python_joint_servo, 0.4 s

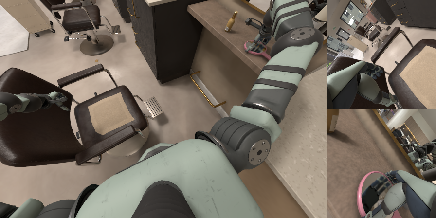R joints 131 61 31 38 69 0 -36, 417 -738 390, 1 1 -100, 15 -99 0, 81, tips 15 -22 97, 18 100 99, 3 99 101, -11 97 99. L joints 126 42 25 94 27 6 -35, 589 332 274, 1 -1 -100, -99 -10 0, 64, tips 13 -1 105, 18 -78 105, 4 -77 105, -10 -78 102. Torso joints 541. Camera 109 -27 794, 39 -19 -90, -43 -90 0
right.servo_j([2.294, 1.058, 0.546, 0.657, 1.200, 0.008, -0.635])
right.gripper.move(0.081)
right.move_thumb(0.015, -0.022, 0.097)
right.move_index(0.018, 0.100, 0.099)
right.move_middle(0.003, 0.099, 0.101)
right.move_ring(-0.011, 0.097, 0.099)
left.servo_j([2.207, 0.725, 0.440, 1.639, 0.472, 0.107, -0.605])
left.gripper.move(0.064)
left.move_thumb(0.013, -0.001, 0.105)
left.move_index(0.018, -0.078, 0.105)
left.move_middle(0.004, -0.077, 0.105)
left.move_ring(-0.010, -0.078, 0.102)
torso.move(0.541)

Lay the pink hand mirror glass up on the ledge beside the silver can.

right.servo_j([2.272, 1.058, 0.549, 0.648, 1.193, -0.010, -0.632])
right.move_thumb(0.016, -0.023, 0.097)
right.move_index(0.018, 0.101, 0.099)
right.move_middle(0.004, 0.099, 0.101)
right.move_ring(-0.011, 0.098, 0.099)
left.servo_j([2.197, 0.708, 0.447, 1.631, 0.462, 0.112, -0.609])
left.gripper.move(0.063)
left.move_index(0.018, -0.077, 0.106)
left.move_ring(-0.010, -0.079, 0.102)
